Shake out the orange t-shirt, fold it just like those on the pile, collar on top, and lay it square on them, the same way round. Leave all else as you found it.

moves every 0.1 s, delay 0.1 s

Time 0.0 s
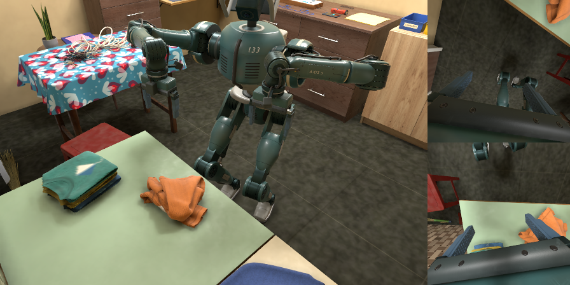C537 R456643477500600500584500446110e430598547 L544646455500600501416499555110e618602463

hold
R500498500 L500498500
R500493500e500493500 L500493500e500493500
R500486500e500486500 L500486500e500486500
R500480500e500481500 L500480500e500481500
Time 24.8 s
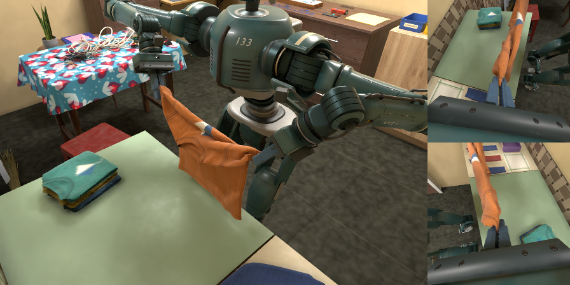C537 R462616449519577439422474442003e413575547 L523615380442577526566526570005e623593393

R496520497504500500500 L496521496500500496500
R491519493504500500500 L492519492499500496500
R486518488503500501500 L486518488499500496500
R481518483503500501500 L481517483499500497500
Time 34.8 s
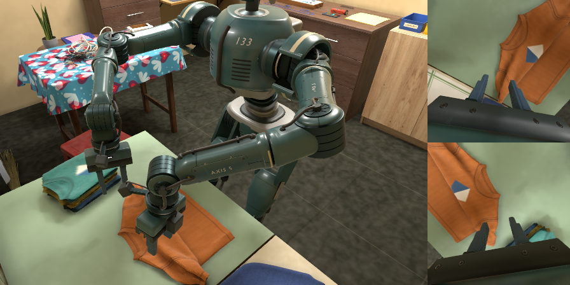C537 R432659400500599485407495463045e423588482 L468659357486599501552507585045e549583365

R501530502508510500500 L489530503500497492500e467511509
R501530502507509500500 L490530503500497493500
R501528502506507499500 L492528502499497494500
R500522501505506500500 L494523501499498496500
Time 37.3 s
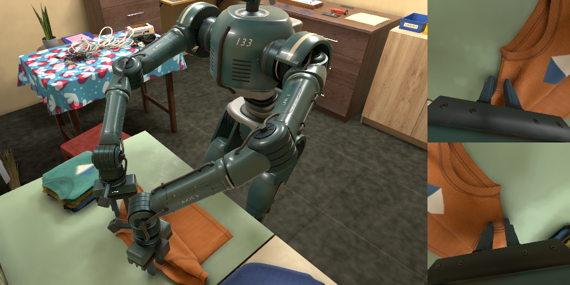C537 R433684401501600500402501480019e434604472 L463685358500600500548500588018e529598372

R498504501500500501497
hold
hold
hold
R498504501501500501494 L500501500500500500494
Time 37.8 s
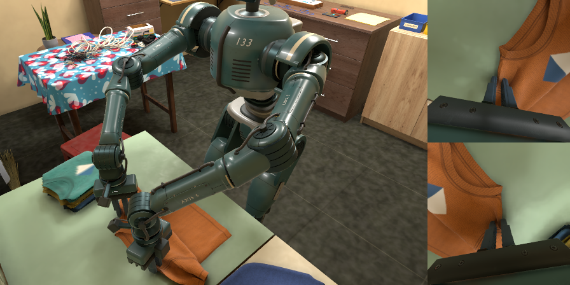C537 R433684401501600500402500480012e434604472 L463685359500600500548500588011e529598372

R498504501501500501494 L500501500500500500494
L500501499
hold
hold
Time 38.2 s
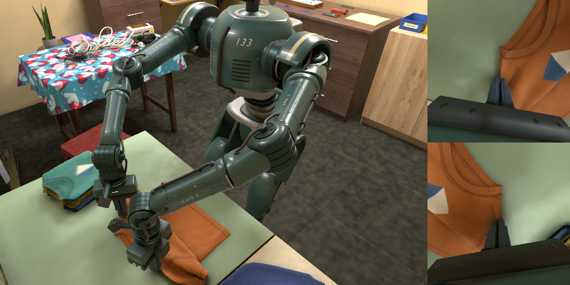C537 R433684401500600500402500480003e435604472 L463685358500600500548500588002e529598372

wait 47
R500501501499500501500 L500498500
R500497501498499501500 L501494501500501501500e504493497
R501491501497497500500 L503488501500502503500e511488494
R502485501496496500500 L504483502500502505500e517485492
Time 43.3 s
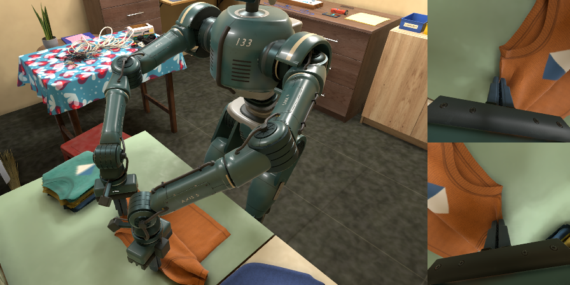C537 R433683401499600499402499479003e433603473 L463684359499600500548500588002e530597372

R504479501494495501500 L505479503500503506500
R504477501493494501500 L506477504500504506500
R504474501493494501500 L506474504500503507500
R504473501494494501500 L506472504500503507500
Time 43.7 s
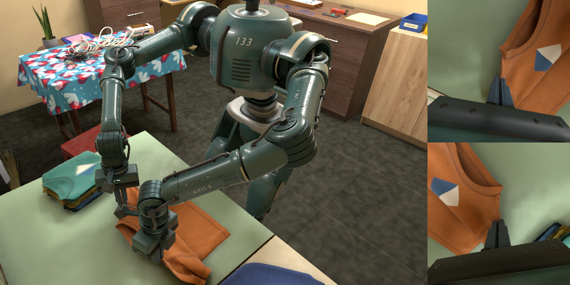C537 R435675402499600490404496472003e427597478 L465675360491600500552505585002e538591368

R505473502494494501500 L507472504500504506500
R504474502494495501500 L506473504500504506500
R504474502495496501500 L506474503500503505500
R505473502496496501500e494482510 L506473503500503505500e519488498
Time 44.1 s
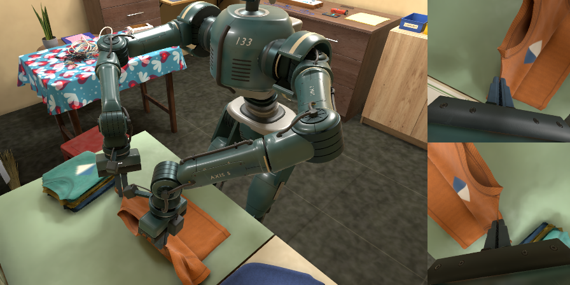C537 R436663402498598481407491465003e422590484 L468663362481598501555510583002e549585365

R505470503495496501500e494480510 L506470504500503505500e520485499
R505467503495496502500 L507468505499503505500
R505465504495495502500 L507465505499502506500
R506464504494495502500 L507463505499503506500
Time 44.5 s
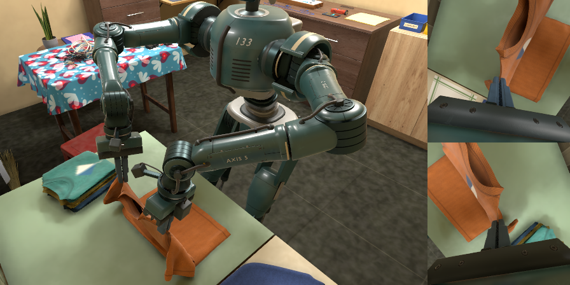C537 R439651404497596473409486460003e419582489 L470650363474596501558515580002e558580365

R507461504494496502500 L508461506499503506500
R507460504495496503500 L508460506499503506500
R507459504495496503500 L509459506499503506500e521487504
R507459505494496502500 L508459506499503506500
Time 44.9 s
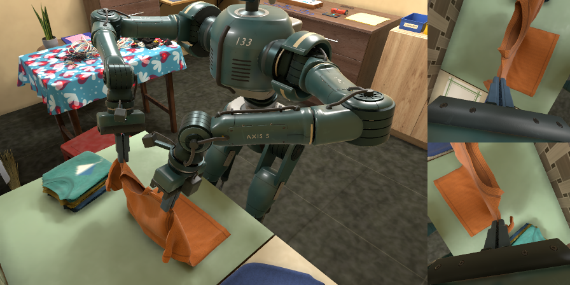C537 R441634405496593465413479456003e417574495 L474633366464593500559522577002e568576365

R507457505494496502500 L508458506498503506500
R507458505495495503500 L508458506498503505500
R507458504495496503500 L508458506499503505500
R507459505495496503500e503480511 L508459506499503506500
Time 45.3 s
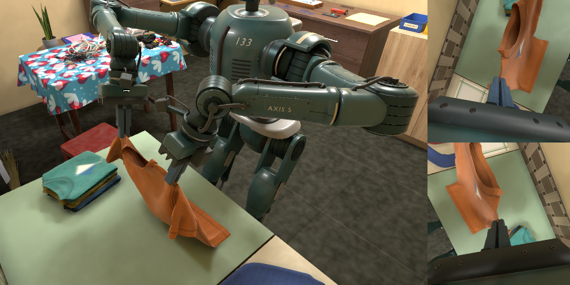C537 R444615407495590456417472452003e417566500 L477615368456590500560530574002e576572367

R507460505495496503500 L508460505499503506500
R507460504495496503500 L508461505499502505500
R506463504495497502500 L507463506499502505500e507492504
R506465504495497502500 L506465505498502505500e507492504
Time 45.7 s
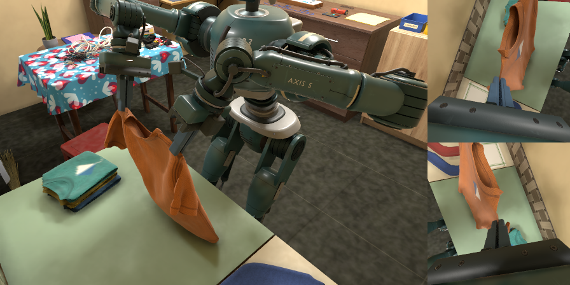C537 R447598409493586449421464450003e418558505 L481597371449586500561536571002e582570369

R506467504496497502500 L506467505498502504500e506492504
R505469503496498502500 L506470504499502504500
R504473503497498502500 L505473503499502504500
R504477503497498501500 L504477503499502503500
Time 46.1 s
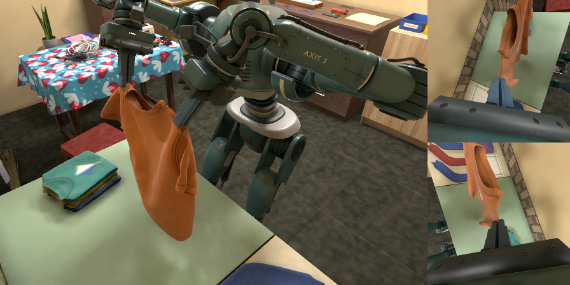C537 R450583411493582443424458449003e420553508 L483583373443582500560542568002e584566370

R503481502497498501500 L503481503500501502500
R502484502498499501500 L503485503500501502500
R502489501499499501500 L502489501
R502494500 L501493500
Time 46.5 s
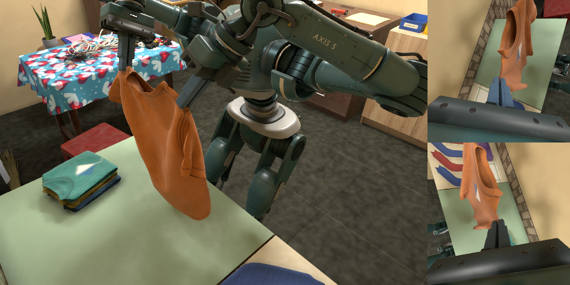C537 R451574412493580440426455449003e421551509 L485574374440580500560544567002e585565371

R501497500
hold
hold
hold
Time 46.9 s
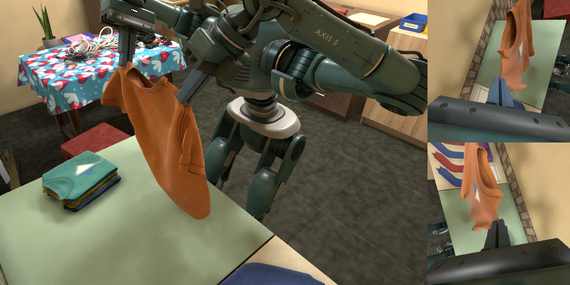C537 R452573412493579440427455449003e421550509 L485572374440580500560545567002e585564371

L500500500
hold
hold
hold
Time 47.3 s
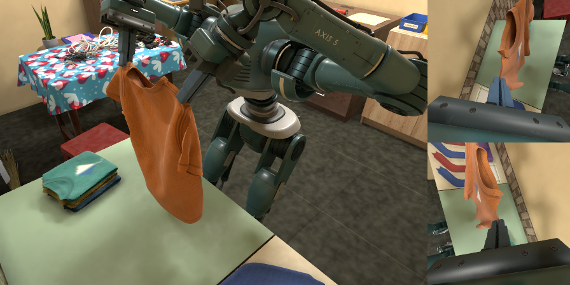C537 R452573412493579440427455449003e421550509 L485572374440580500560545567002e585564371

hold
hold
hold
hold
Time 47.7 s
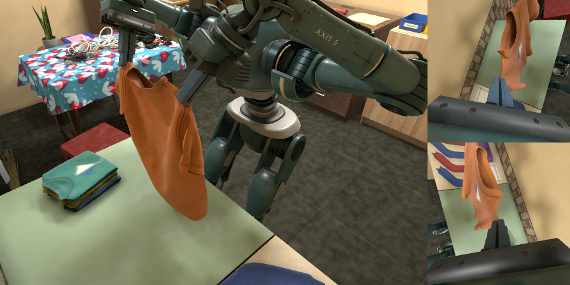C537 R452573412493579440427455449003e421550509 L485572374440580500560545567002e584564371

hold
hold
hold
hold
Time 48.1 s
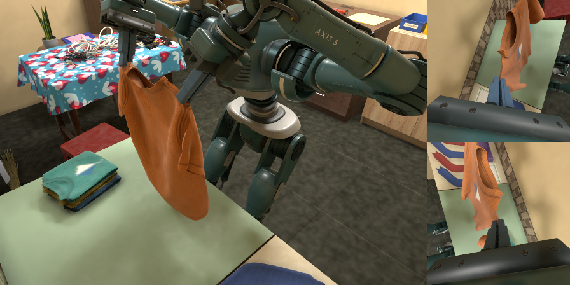C537 R452573412493579440427455449003e421550509 L485572374440580500560545567002e584564371

hold
hold
hold
hold
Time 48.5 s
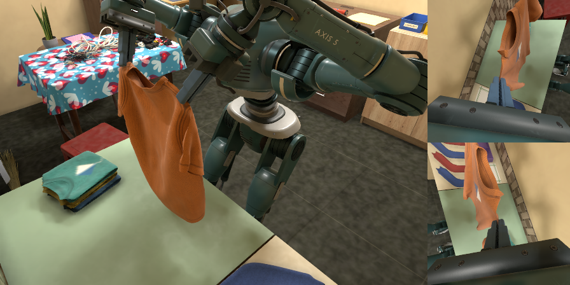C537 R452573412493579440427455449003e421550509 L485572374440580500560545567002e584564371

hold
hold
hold
hold
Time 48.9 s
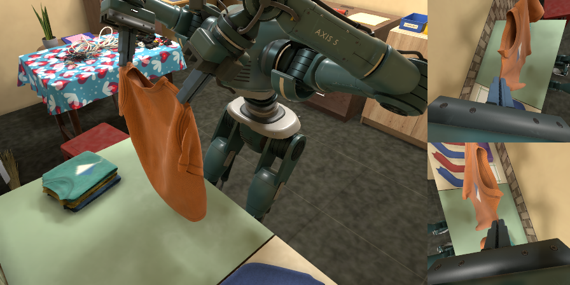C537 R452573412493579440427455449003e421550509 L485572374440580500560545567002e584564371

hold
hold
hold
R506456507 L508457506e494481505
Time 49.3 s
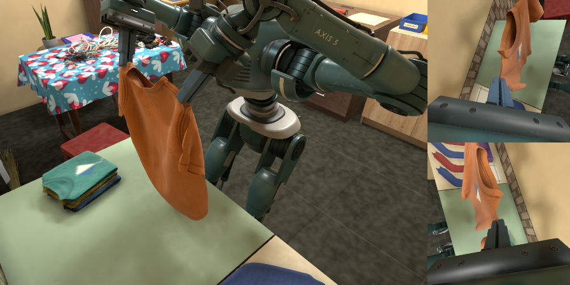C537 R452573412493579440427455449003e421550509 L485572374440580500560545567002e584564371

R512420513 L515420511e488464511
R513438513 L513437512499501501500e489472509
R502488502 L502487502
R479553481 L479553480
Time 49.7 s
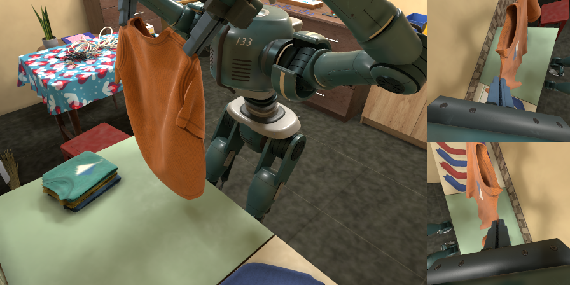C537 R455550417493579439427454449003e428540509 L490550378439579500559546566002e581554374

R464595469e472542497 L466594468e505536487
R474574477 L475574477
R495517496 L495519496
R520447518 L519448518
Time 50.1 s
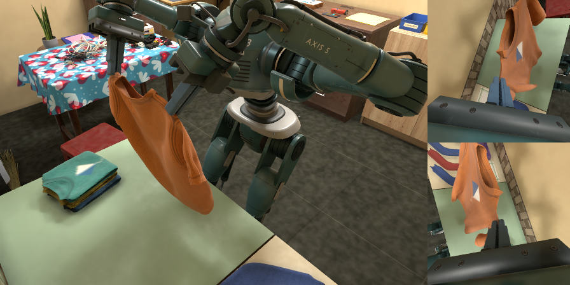C537 R445578407493580440427455449003e420552507 L480577368440580501560545566002e582565370

R533406530 L533406530e496464513
R527428524 L526429524
R508484506500500500500 L507484506
R480552480 L479552481
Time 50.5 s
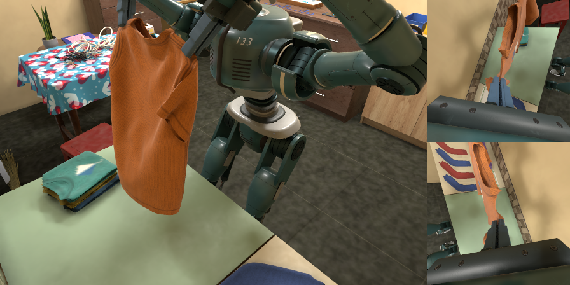C537 R455550417492579439427454449003e428540509 L490550378439579500560546566002e581555374

R464595468 L465594468e504536487
R474574478 L475573477
R494519496 L495519495
R519447518e514473505 L519448518
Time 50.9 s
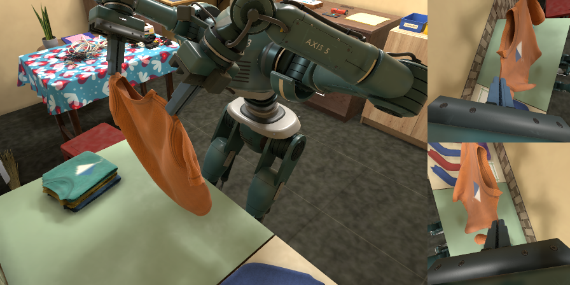C537 R445578407493580440427455449003e420553507 L479577368440580501560545566002e582565370

R534406530e528453507 L533406530
R527428524 L526429524
R507483506 L507483507
R479553480 L479552481
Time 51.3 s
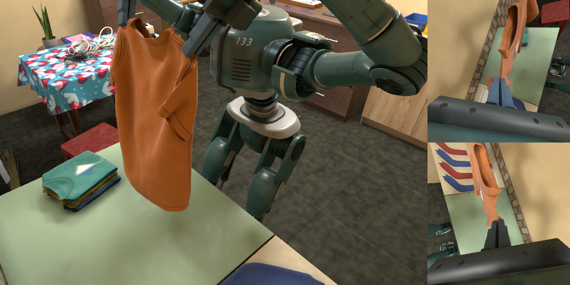C537 R455550417492579439427454449003e428540510 L490550378439579500559546566002e581555374

R464595468 L465594467e505535487
R474574477 L475573477
R491526493 L492527493
R498496499 L498496498
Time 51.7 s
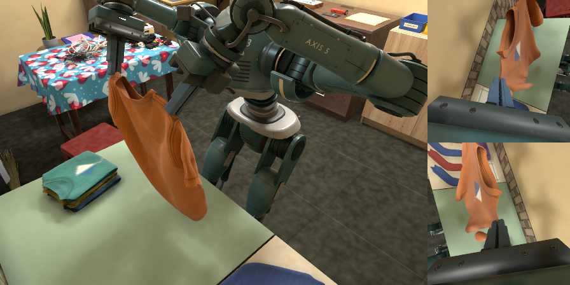C537 R445577407493580440427455449003e420553507 L479577368440580501560545566002e582565370

R495491496 L495491495
R494495494 L494495495
hold
L501499500
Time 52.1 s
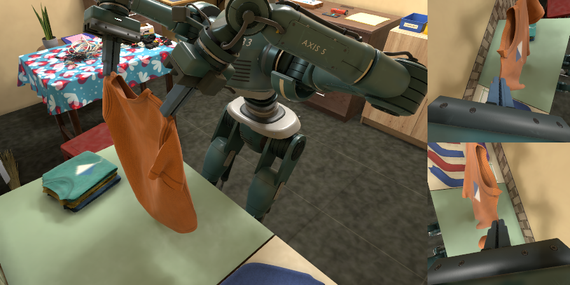C537 R443575406493579440427455449003e421553506 L478575367439580500560545566002e579564370

hold
L499500499500499500500
hold
L500500500
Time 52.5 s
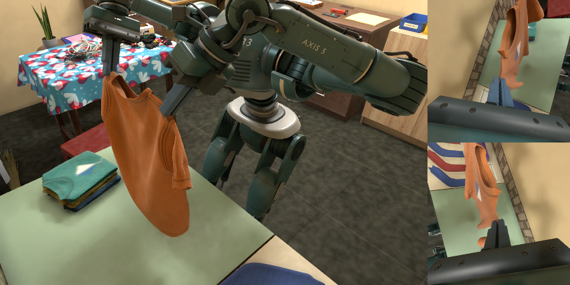C537 R444575406493579439427454449003e421553506 L478575367439579500560545566002e579564370

hold
hold
hold
hold
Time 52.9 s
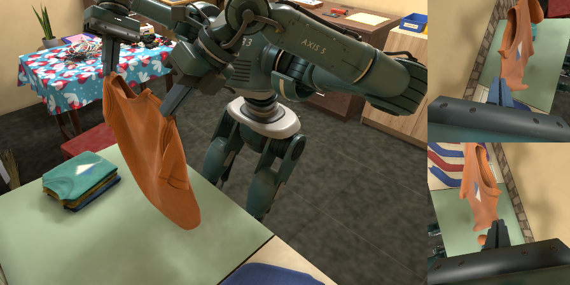C537 R444575406493579439427454449003e421553506 L478575367439579500559546566002e579564370

hold
hold
hold
hold
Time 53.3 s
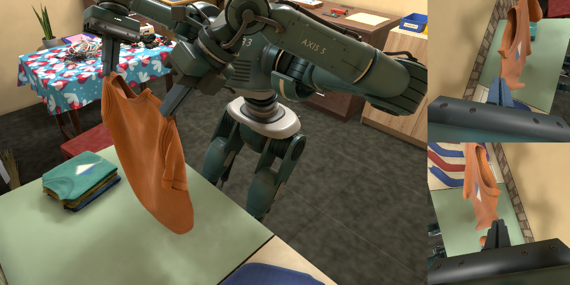C537 R444575406493579439427454449003e421553506 L478575367439579500559546566002e579564370

hold
hold
hold
hold
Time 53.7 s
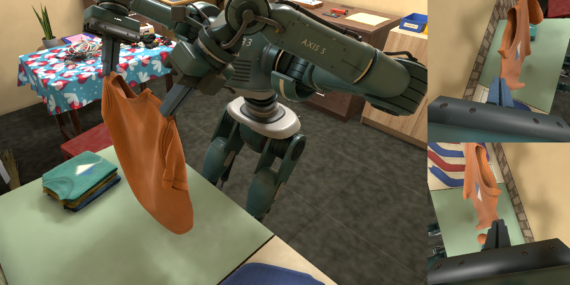C537 R444575406493579439427454449003e421553506 L478575367439579500559546566002e579564370

hold
hold
hold
hold
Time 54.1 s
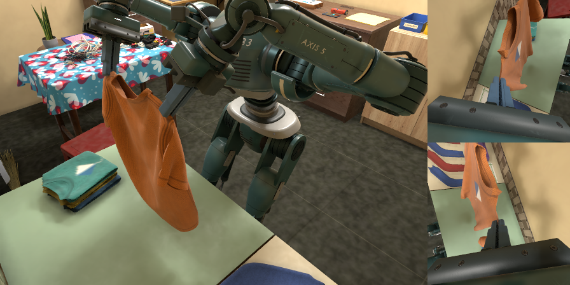C537 R444575406493579439427454449003e421553506 L478575367439579500559546566002e579564370

hold
hold
hold
hold
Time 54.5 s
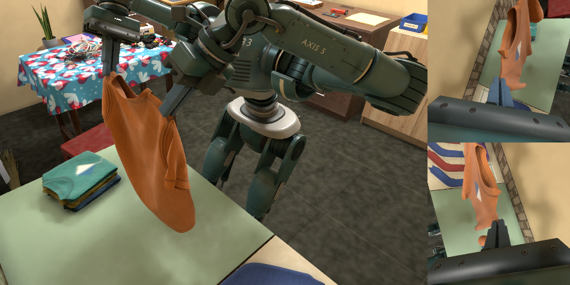C537 R444575406493579439427454449003e421553506 L478575367439579500559546566002e579564370

hold
R495500497499500501500 L495500497499500501500
R488500492498501502500 L489501492498500502500
R479501486497501504500 L480502486497499504500
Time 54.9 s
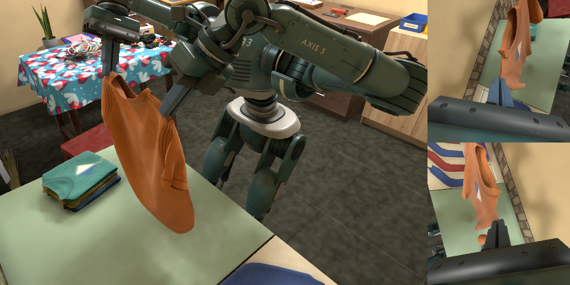C537 R443575406492579439427454449003e421553506 L477575367439579499559546566002e579564370

R472502480495501505500 L471502480496498505500
R465502475494502506500 L464502475495498507500e479496498
R460503473493503507500 L460503472494498508500
R458503471493502508500 L459503470493498508500
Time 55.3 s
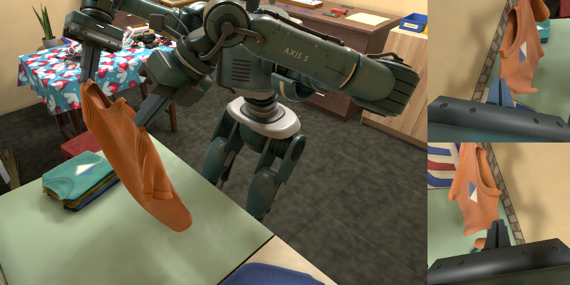C537 R431576397486574434430446454003e420556503 L466576358433574494554554565002e572563369

R457504470493502508500e502508485 L458504469493498508500
R459504470493502507500 L459504470493498508500
R463505473493502506500 L463505472494498508500
R469506477494502506500 L469506476495498507500
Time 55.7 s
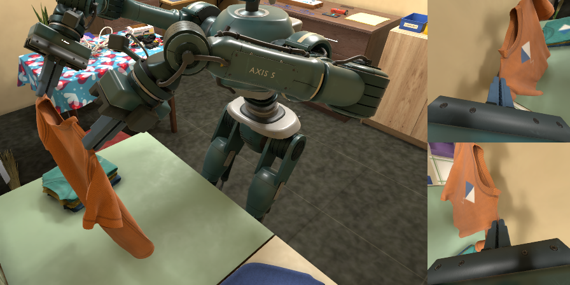C537 R413578385476565428435434462003e421560497 L448578346426565485546566560002e559564368

R475507481495502505500 L475508481496498505500e480504501
R481511485496501503500 L482511485497499503500e485504501
R486515489 L487515488498499503500
R489521491499500501500 L489520490
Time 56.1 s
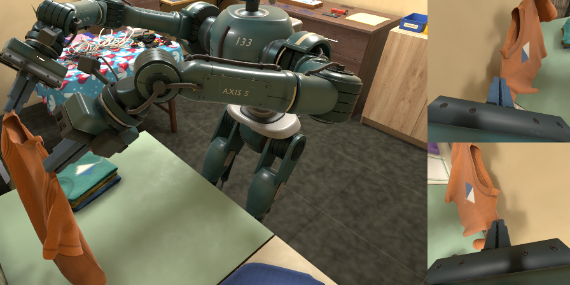C537 R402581376470558424439428468003e422565491 L436581337422559480540572557002e550567368

R490524491499501502500 L490524491499499502500
R493526493 L492525493
R496525496499500501500 L496525496
R502522502 L502522502
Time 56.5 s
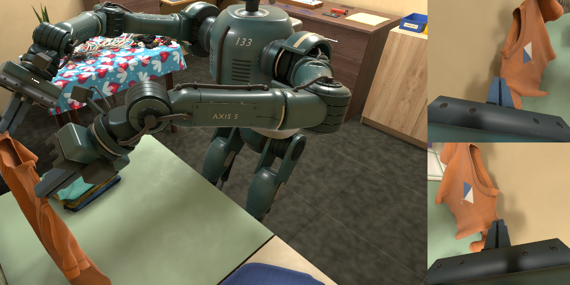C537 R398591372469557424440426470003e422570488 L432591333420556479537574556002e547572367

R508518508500500500500 L509519507500500499500e512502497
R516516515501500499500 L517516514500500498500
R522516520502500498500 L523515520501500498500
R527516524503500498500 L527515524502500497500
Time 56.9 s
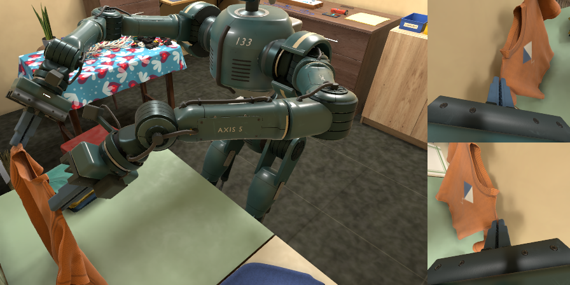C537 R401600375469557424440426469003e419573492 L436600336421558479538573556002e552574366

R530516526504499498500 L530516526502501496500
R530517526503499498500e493497518 L530518526501501496500e530501500
R529519526503500497500 L529519525502500497500e528501501
R527523525504500497500 L527522524502500497500
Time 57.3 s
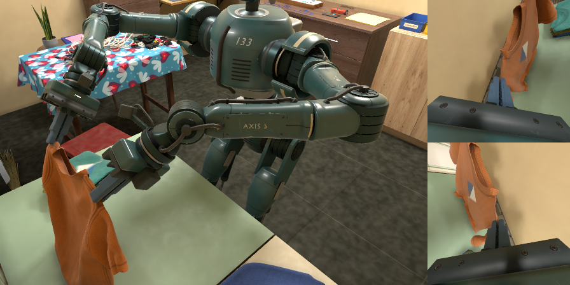C537 R413607386472561426438429466003e415572501 L448607347424562481542570558002e565575365

R526525523504499497500 L526525523502501496500
R526528522503499498500 L526527523502501496500
R527529523503499498500 L526529523502501496500
R527530524504499497500 L527531523503501496500
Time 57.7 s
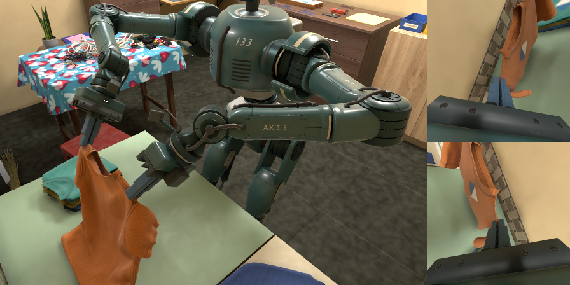C537 R425618397474565429436433462003e413575506 L460617357426566483545566559002e576578366

R526532523504500497500e497509505 L526532523503501496500
R525531522503500497500 L525531522502500497500
R524530521504499497500 L524529521502500497500
R522528520504499498500 L522528520502501496500
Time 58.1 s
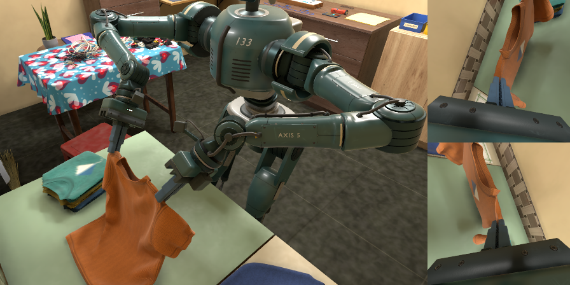C537 R437631407478569432433438459003e412580508 L471631367430570486549562561002e584582367

R520525518503500498500 L520526518501501496500
R513516511502500499500 L512516511
L504505503501500499500
R500501500
